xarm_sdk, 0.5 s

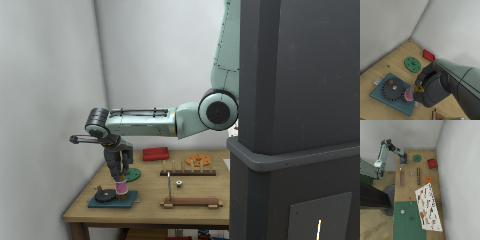R 377 339 873, -1 -1 -100, 92 -40 0, 18, tips 21 38 148, 31 74 149, 7 76 149, -13 50 69. Base. Camera -502 328 1321, 93 -24 -29, -26 -96 -5
arm.set_servo_cartesian([376.8, 339.0, 873.0, -179.8, 0.6, 66.3])
arm.set_gripper_position(135)
arm.move_thumb(21.0, 37.8, 148.0)
arm.move_index(31.3, 74.4, 149.3)
arm.move_middle(7.1, 76.0, 149.0)
arm.move_ring(-13.4, 50.1, 68.5)
base.move(0.0, 0.0, 0.0)

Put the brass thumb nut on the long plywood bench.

arm.set_servo_cartesian([377.4, 337.5, 874.1, -180.2, -0.2, 105.3])
arm.set_gripper_position(28)
arm.move_thumb(21.8, 62.4, 139.0)
arm.move_index(29.1, 62.6, 145.3)
arm.move_middle(7.1, 64.7, 144.2)
arm.move_ring(-13.4, 52.1, 67.5)
